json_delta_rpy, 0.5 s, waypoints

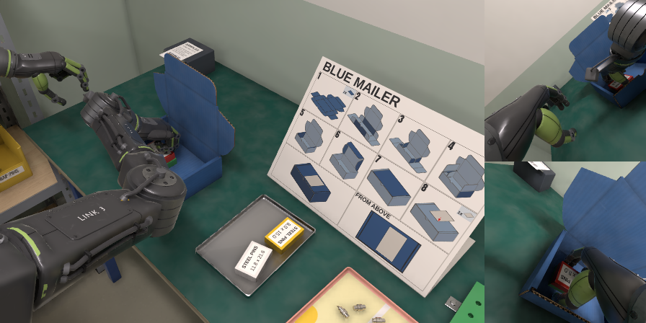R 551 87 818, 3 0 -100, 99 -17 3, 57, tips 15 10 124, 24 82 125, 6 82 125, -10 41 62, -21 39 56. L 488 285 951, 35 -13 -93, -87 32 -37, 46, tips 15 -16 124, 24 -77 125, 6 -77 125, -10 -40 66, -21 -39 59. Base. Camera 84 -545 1506, 57 45 -69, 61 -79 0

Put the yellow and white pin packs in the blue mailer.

{"right": {"position": {"x": -3.1, "y": -0.3, "z": 60.2}, "rotation": {"roll": -0.1, "pitch": -0.1, "yaw": 0.0}, "grip": 0.60, "thumb": {"thumb_x": 0.5, "thumb_y": -0.9, "thumb_z": 0.0}, "index": {"index_x": 0.0, "index_y": 0.7, "index_z": 0.0}, "middle": {"middle_x": 0.0, "middle_y": -0.1, "middle_z": 0.0}, "ring": {"ring_x": 0.0, "ring_y": 0.2, "ring_z": 2.7}, "little": {"little_x": 0.0, "little_y": 0.0, "little_z": 2.0}}, "left": {"position": {"x": 0.1, "y": 0.1, "z": -0.1}, "thumb": {"thumb_x": 0.7, "thumb_y": -0.9, "thumb_z": 0.8}, "index": {"index_x": -0.3, "index_y": -0.1, "index_z": -0.7}, "middle": {"middle_x": 0.0, "middle_y": -0.1, "middle_z": 0.0}, "ring": {"ring_x": 0.0, "ring_y": 0.0, "ring_z": 0.2}, "little": {"little_x": 0.2, "little_y": -0.6, "little_z": -0.4}}, "base": {"forward": -0.2, "left": -0.1, "turn_left": 0.0}}
